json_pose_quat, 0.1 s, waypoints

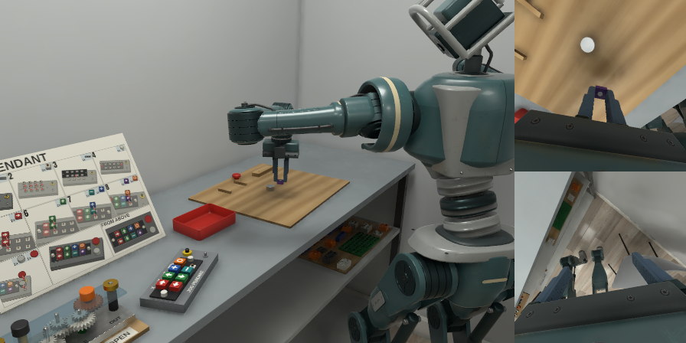R 358 -212 205, 0 0 -100, 0 -100 0, 110. L 349 386 80, 0 0 -100, -32 -95 0, 20. Base. Camera -919 695 549, 93 -17 -33, -18 -98 0
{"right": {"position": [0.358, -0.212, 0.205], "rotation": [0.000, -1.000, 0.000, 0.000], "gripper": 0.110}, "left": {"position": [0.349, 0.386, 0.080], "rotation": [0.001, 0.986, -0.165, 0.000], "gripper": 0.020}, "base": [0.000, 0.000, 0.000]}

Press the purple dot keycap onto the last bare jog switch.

{"left": {"position": [0.323, 0.401, 0.080], "rotation": [0.000, 0.988, -0.156, 0.000], "gripper": 0.000}}
